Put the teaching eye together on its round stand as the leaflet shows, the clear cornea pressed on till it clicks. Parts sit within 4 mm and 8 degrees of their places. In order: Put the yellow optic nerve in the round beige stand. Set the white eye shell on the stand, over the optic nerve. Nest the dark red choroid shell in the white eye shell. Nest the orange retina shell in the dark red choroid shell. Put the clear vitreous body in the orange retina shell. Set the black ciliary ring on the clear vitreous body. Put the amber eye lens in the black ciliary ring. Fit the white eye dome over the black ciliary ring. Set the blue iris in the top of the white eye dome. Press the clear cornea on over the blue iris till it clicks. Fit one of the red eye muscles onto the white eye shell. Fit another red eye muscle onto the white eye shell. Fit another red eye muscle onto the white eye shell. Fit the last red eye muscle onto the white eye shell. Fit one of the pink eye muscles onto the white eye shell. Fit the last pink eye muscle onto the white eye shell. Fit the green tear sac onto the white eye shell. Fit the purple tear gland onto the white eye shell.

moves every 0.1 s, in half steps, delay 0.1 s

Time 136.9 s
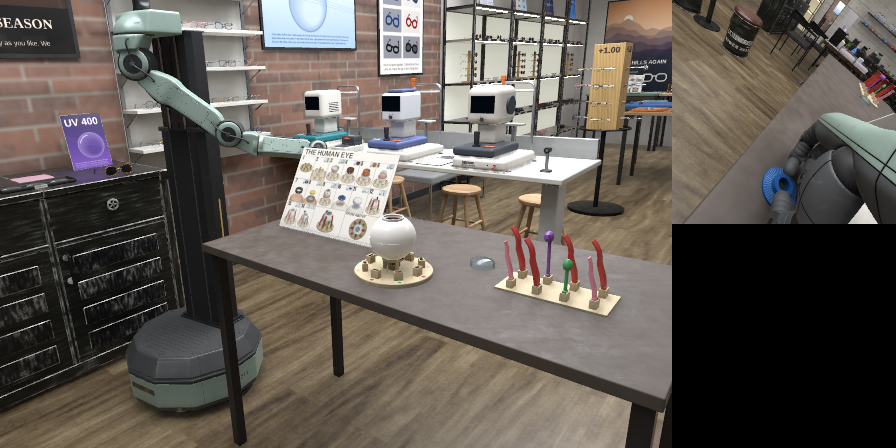C516 R508625718500600499579499439010t522535629i524575631m508553590r486548580e397547731

Rt500500499i500499499m500500499
Rt500502499i500498498m500500497r500501497
Ri500498498m500499496r500500496
Rt501504499i501497499m500500496
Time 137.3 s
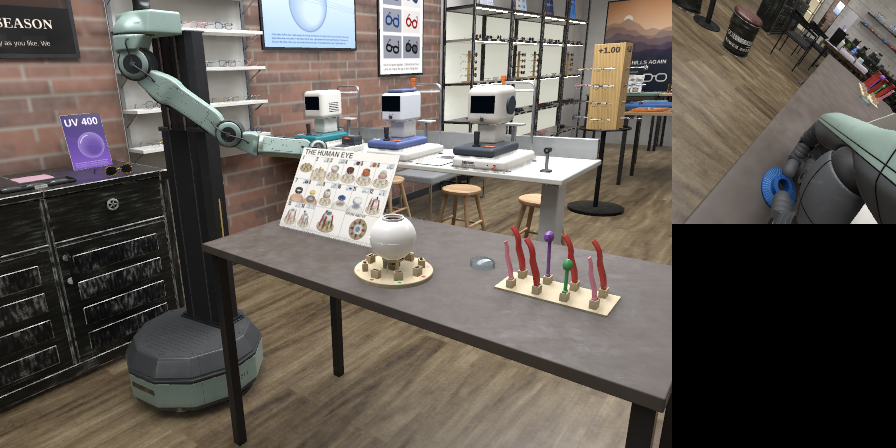C516 R508625718500600499579499439009t522535628i524574630m508553588r486549578e397547731

Ri501496499m500500496r500500497
R500498500m500500496r500500497
R500492500t500503499i500496499m500500496r500500497
R500478500m500500496r500501497
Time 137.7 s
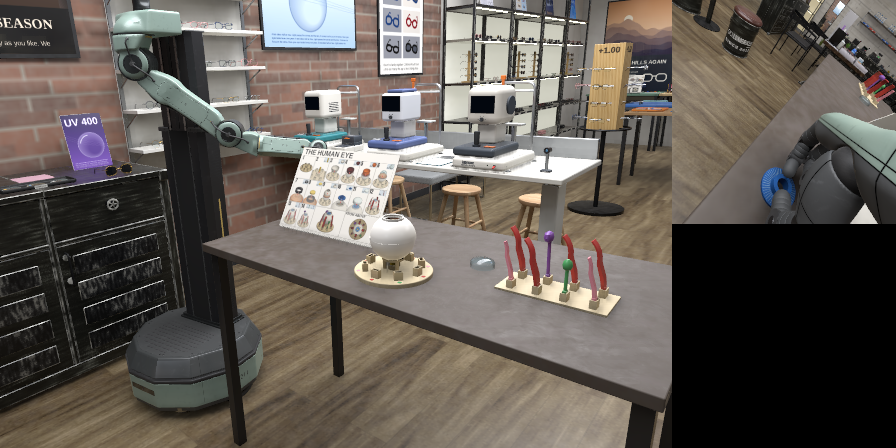C516 R508625718500600499579499439008t523536629i524573630m508553583r486549574e397548731

R500452502t500505498i501495498m500500497r500501497
R500444502i501495498m500500497r500501497
R500466500
Rm500501497r500501498
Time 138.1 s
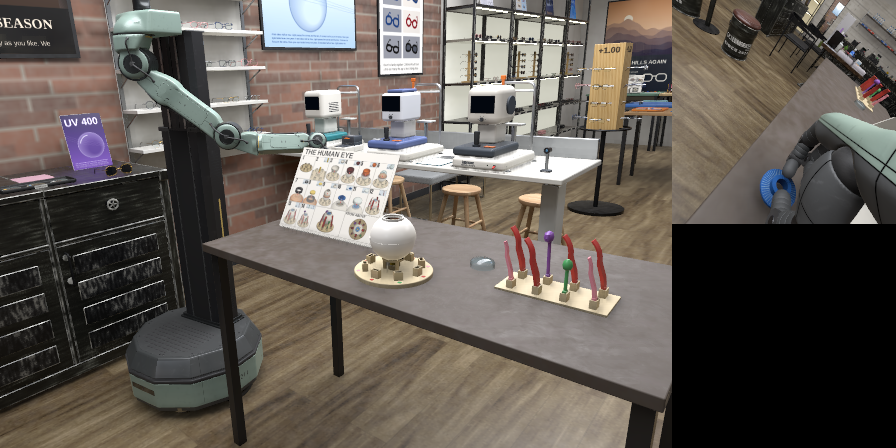C516 R508616718501600499579499439008t523536629i524573631m508553578r486550570e395550731

hold
R500500500
R493490496r500501499
R482466484
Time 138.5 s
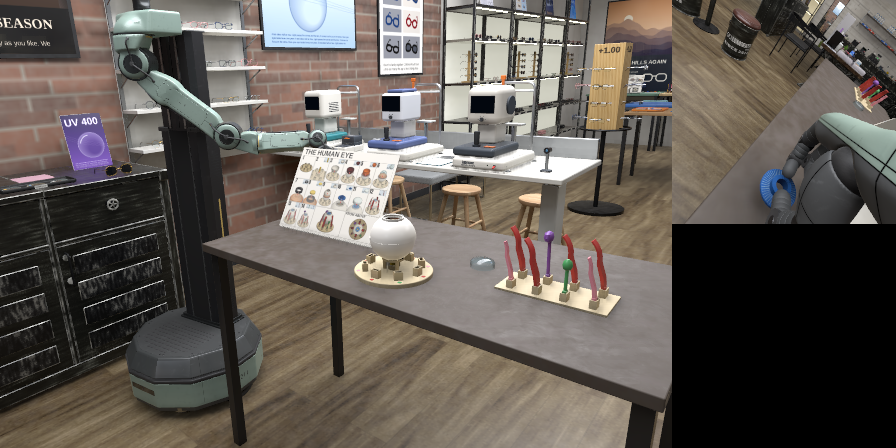C516 R508615718500600499579499439008t523536629i524573631m508554576r486551569e395551731

R472440476
R467418475500498500500
R470404476
R475398479500496502500
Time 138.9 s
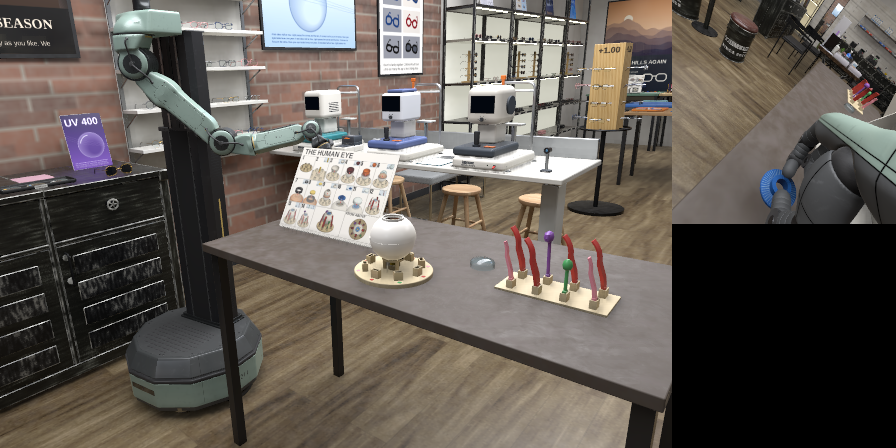C516 R502600713501600499580498440008t523536629i524573631m508554576r486551568e389556728

R477398483
R479396482500496502500
R479396480500496502500
R477398479502496501500
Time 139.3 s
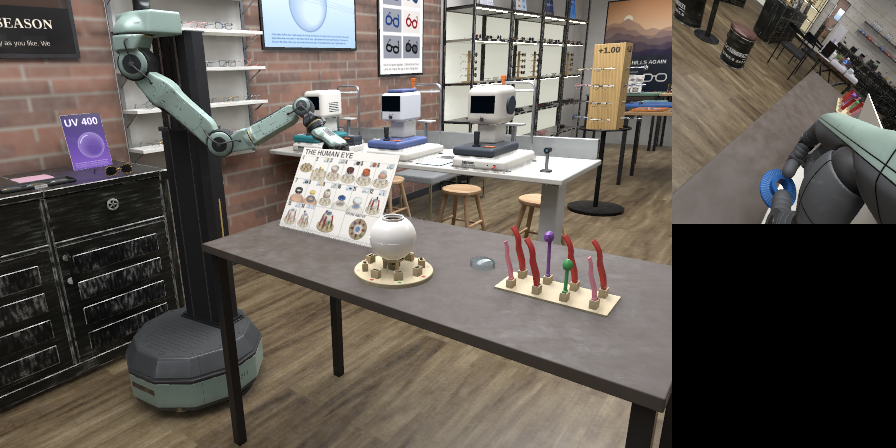C516 R497577709502600500581498442008t523536629i524573631m508554576r486551568e391555726

R474400475502496501500
R468404467502496500500
R457416455504498499500
R443438439504500499500
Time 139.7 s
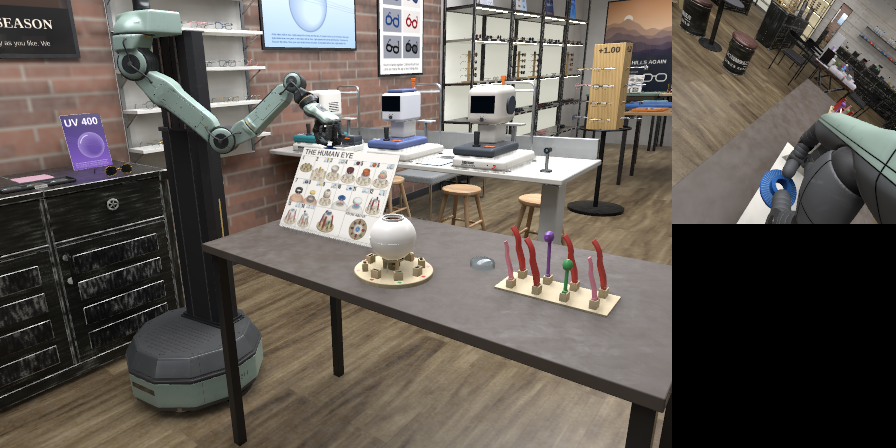C516 R490556703503600501583498444008t523536629i524573631m508554576r486551568e393552720

R434466429504502499500
R429500426504504501500
R429526426502504501500
R432544428500506502500
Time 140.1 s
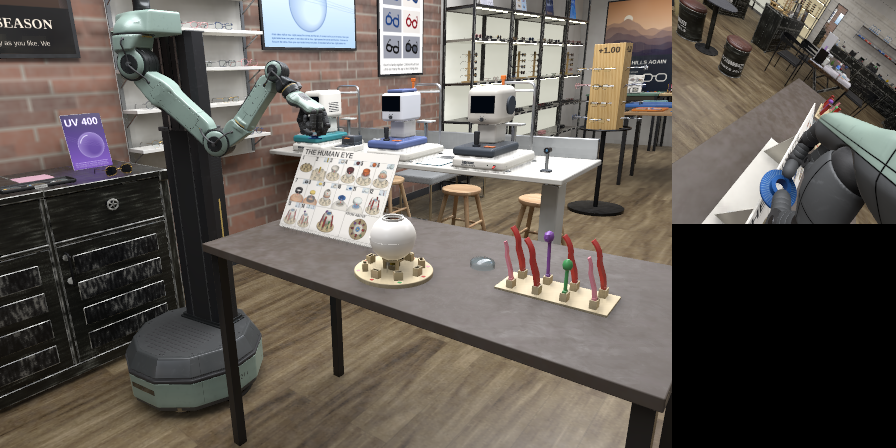C516 R478551690504600504582498443008t523536629i524573631m508554576r486551568e389555714

R435554433500508502500
R436562439500506502500
R437566443500506500500
R440568446499508502500
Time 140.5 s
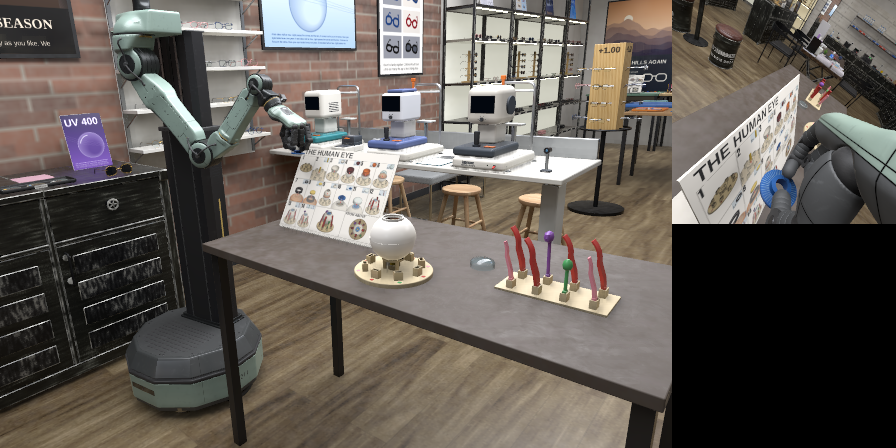C516 R463562675504600504580499439008t523536629i524573631m508554576r486551568e376564708

R442570446497508503500
R443572448497508503500
R443572448499508502500
R443572450496506501500
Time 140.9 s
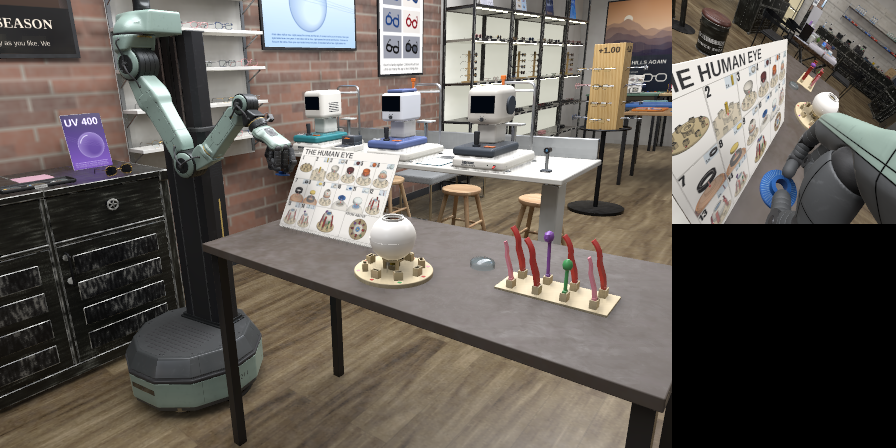C516 R450578662503600503576500435008t523536629i524573631m508554576r486551568e361572708

R443572450496506501500
R441572450497508503500
R444564454497508503500
R452544460497506503500
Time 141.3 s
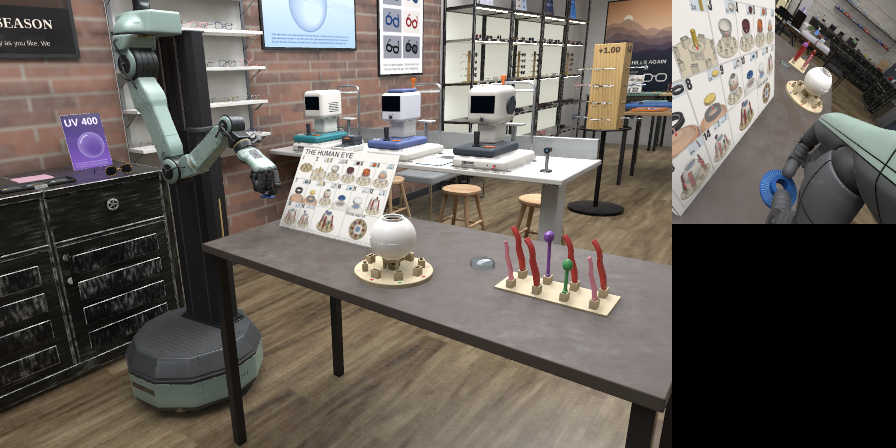C516 R435596649501600501572500431008t523536629i524573631m508554576r486551568e346578710

R465522471497504503500
R483510488
hold
hold
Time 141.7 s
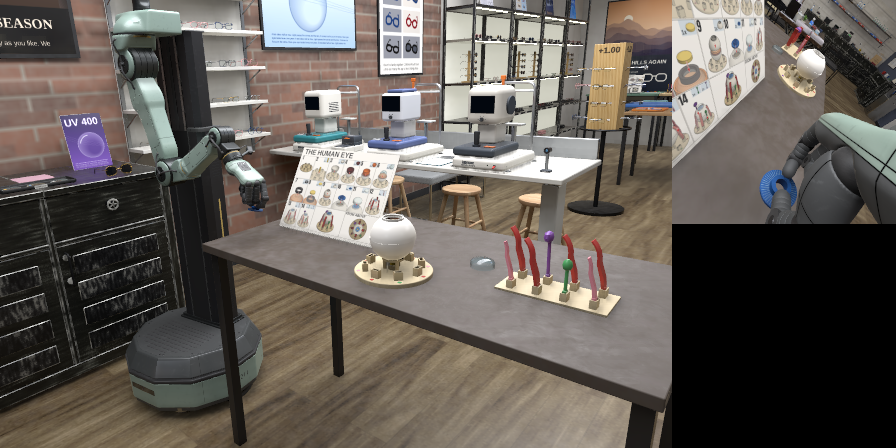C516 R429601644500600500570500429008t523536629i524573631m508554576r486551568e343579711

hold
hold
B501500500
B505500502
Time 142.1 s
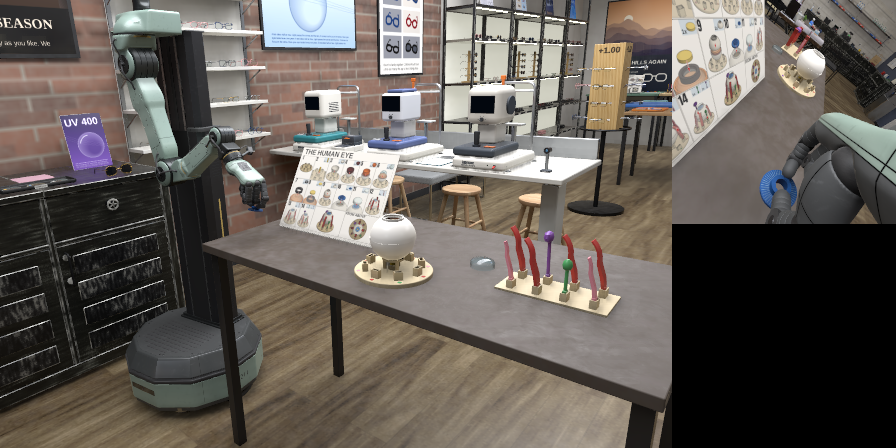C516 R429601644500600499570499429008t523536629i524573631m508554576r486551568e343579710

B511500505
B518500509
B525500512
B531500515
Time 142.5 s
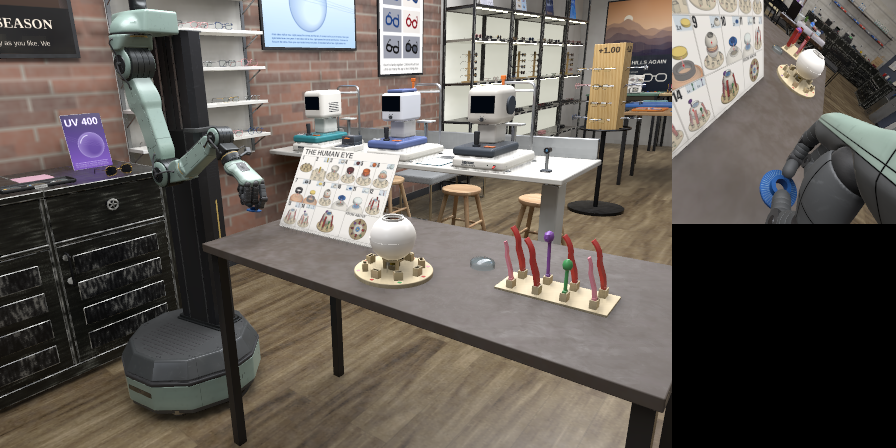C516 R428601640500600499572499430008t523536629i524573631m508554576r486551568e340579704

B537501517
B542501520
B547501520
R500500498 B551501522
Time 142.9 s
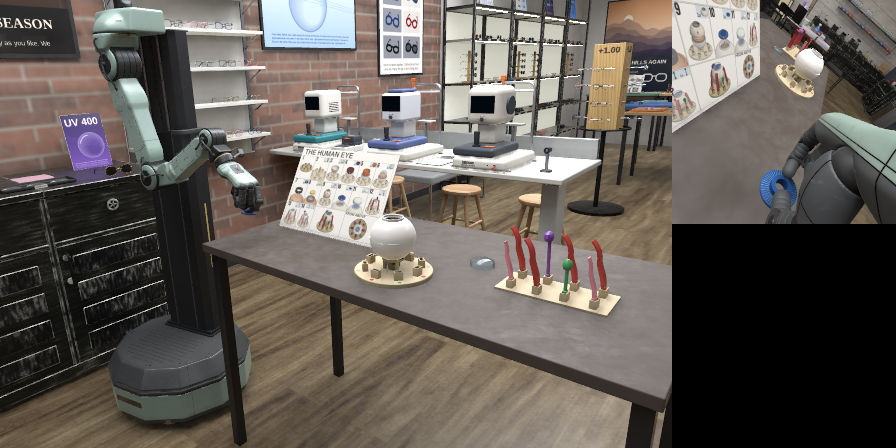C516 R424601631500600499576499435008t523536629i524573631m508554576r486551568e333579689

B555501524
R500500500 B558501526
B560502528
B562502528
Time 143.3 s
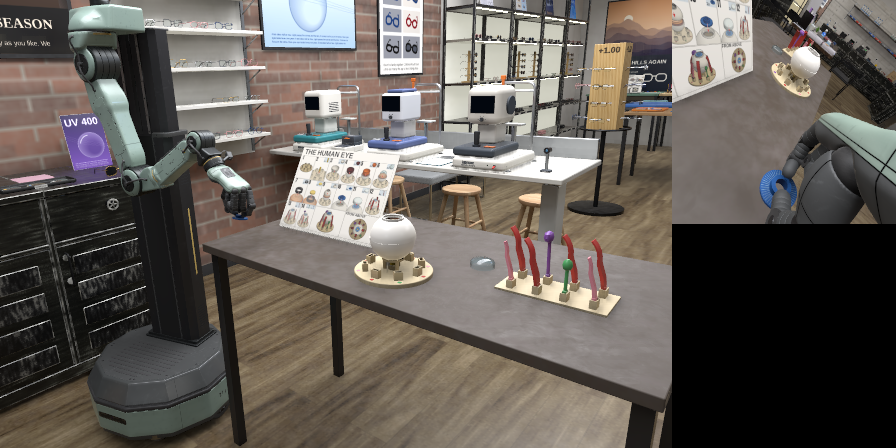C516 R420601617500600499581499441008t523536629i524573631m508554576r486551568e325579668

B563502527
B563502527
B562502527
B561502526
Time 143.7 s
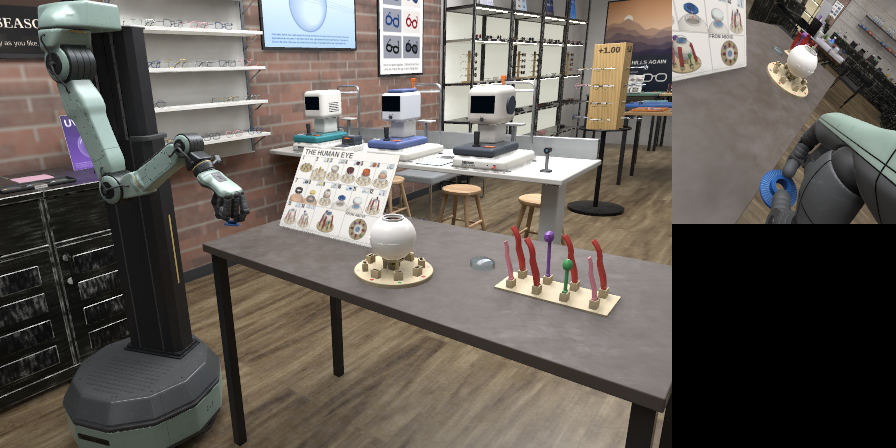C516 R417601601500600499586499449008t523536629i524573631m508554576r486551568e317579643

B559501526
B557501524
B553501524
B549501523
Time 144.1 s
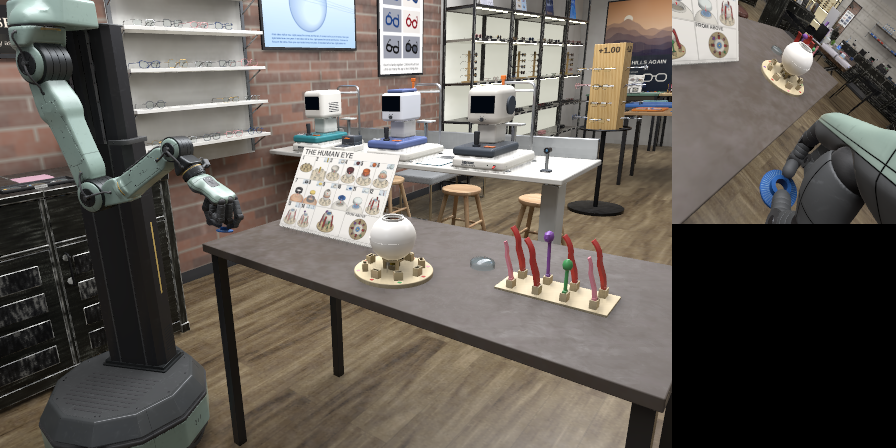C516 R416601586500600499590499455008t523536629i524573631m508554576r486551568e313579620

B545501520
B540501518
R500500500 B534501515
B528501512
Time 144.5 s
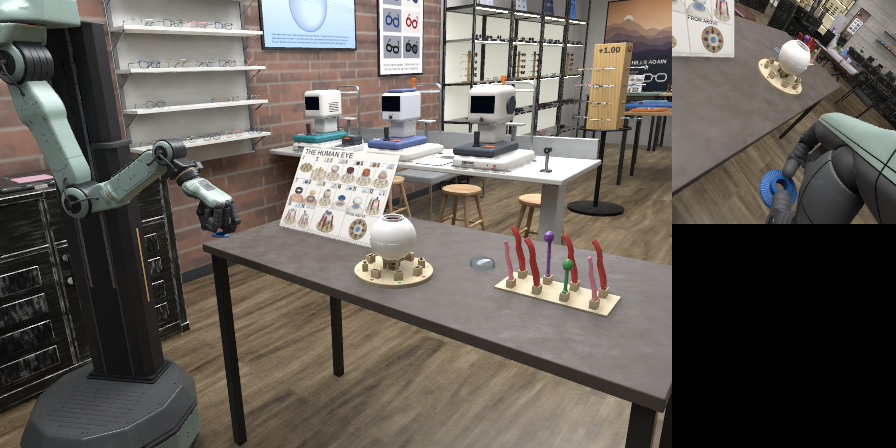C516 R415601575500600499592500461008t523536629i524573631m508554576r486551568e311579604

B522501509
R500498502 B515500506
B509500503
hold
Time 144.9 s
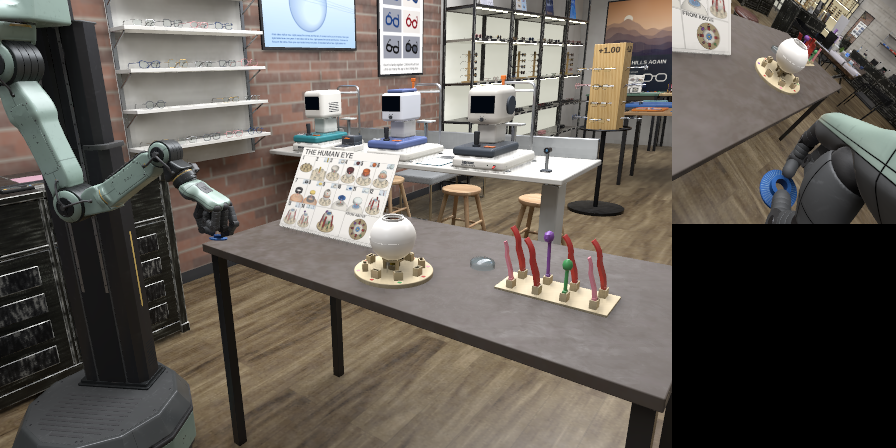C516 R415601570500600499593500462008t523536629i524573631m508554576r486551568e310579597

B503500504
B506500508
B510500511
B514501514
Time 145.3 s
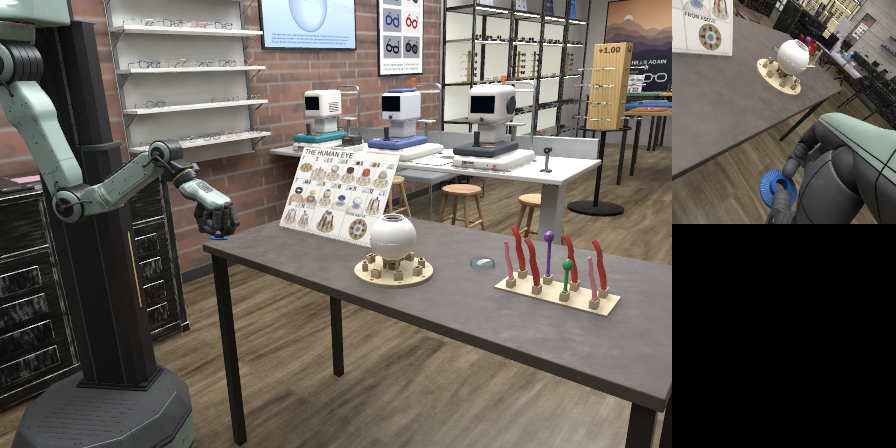C516 R416600571500600499593499464008t523536629i524573631m508554576r486551568e310579596

B518501517
B522501519
B525501521
R500500500 B529501525
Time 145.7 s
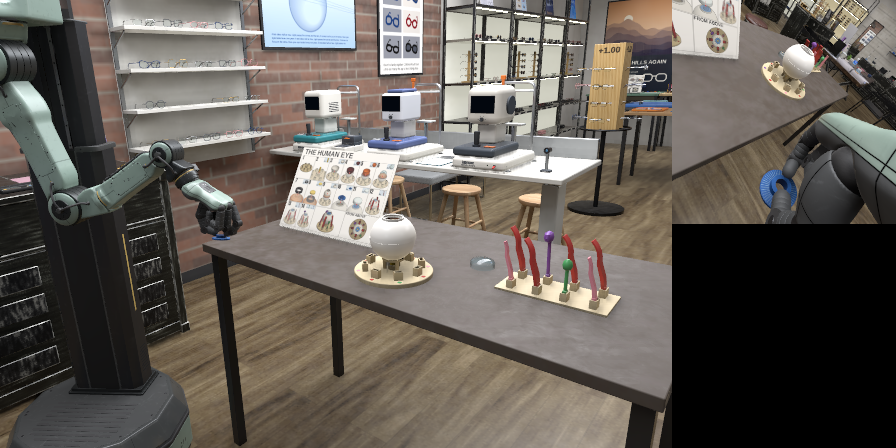C516 R418601570500600499596499471008t523536629i524573631m508554576r486551568e311579588

R500500500502500500500 B533501528
B536501532
B539501535
B542502539
